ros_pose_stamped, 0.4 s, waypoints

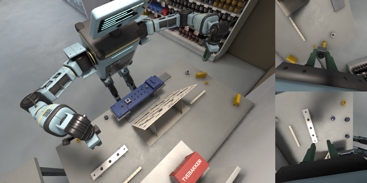R 498 -426 243, 0 0 -100, -100 1 0, 38. L 524 448 257, 0 1 -100, -76 65 0, 29. Base. Camera 773 -331 887, -46 32 -83, 64 76 -7
right_pose: {position: {x: 0.4984, y: -0.4259, z: 0.2429}, orientation: {x: 0.703, y: -0.712, z: 0.001, w: 0.000}}
right_gripper: {position: 0.0377}
left_pose: {position: {x: 0.5243, y: 0.4479, z: 0.2574}, orientation: {x: -0.416, y: 0.910, z: 0.003, w: 0.003}}
left_gripper: {position: 0.0287}
base: {forward: 0.0000, left: 0.0000, turn_left: 0.000}

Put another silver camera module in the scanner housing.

right_pose: {position: {x: 0.4985, y: -0.4262, z: 0.2427}, orientation: {x: 0.703, y: -0.712, z: 0.001, w: 0.000}}
left_pose: {position: {x: 0.5097, y: 0.3918, z: 0.2572}, orientation: {x: -0.563, y: 0.826, z: 0.015, w: -0.014}}
left_gripper: {position: 0.0000}
